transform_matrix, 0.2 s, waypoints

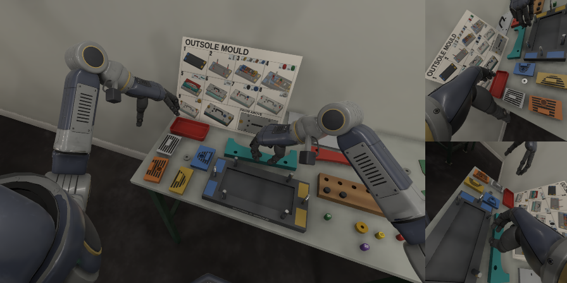R 489 6 104, 0 1 -100, 17 99 1, 20, tips 15 30 124, 24 65 125, 6 64 125, -10 40 66, -21 39 59. L 486 341 163, 0 0 -100, -71 70 0, 96, tips 15 12 123, 21 -106 124, 4 -106 125, -13 -107 122, -28 -104 102. Base. Camera 106 28 607, 60 22 -77, 34 -94 0
right matrix: -0.985 0.171 0.001 0.489 0.171 0.985 0.007 0.006 0.000 0.007 -1.000 0.104; gripper: 0.020; thumb: 0.015 0.030 0.124; index: 0.024 0.065 0.125; middle: 0.006 0.064 0.125; ring: -0.010 0.040 0.066; little: -0.021 0.039 0.059
left matrix: -0.703 -0.711 -0.004 0.486 -0.711 0.703 0.000 0.341 0.003 0.003 -1.000 0.163; gripper: 0.096; thumb: 0.015 0.012 0.123; index: 0.021 -0.106 0.124; middle: 0.004 -0.106 0.125; ring: -0.013 -0.107 0.122; little: -0.028 -0.104 0.102
base: 0.000 0.000 0.000

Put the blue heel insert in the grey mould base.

right matrix: -0.993 0.119 0.004 0.490 0.120 0.993 0.018 0.056 -0.002 0.018 -1.000 0.102; gripper: 0.013; thumb: 0.015 0.036 0.122; index: 0.023 0.062 0.124; middle: 0.006 0.060 0.124; ring: -0.010 0.041 0.064; little: -0.021 0.039 0.057
left matrix: -0.703 -0.711 -0.004 0.486 -0.711 0.703 -0.001 0.341 0.003 0.002 -1.000 0.163
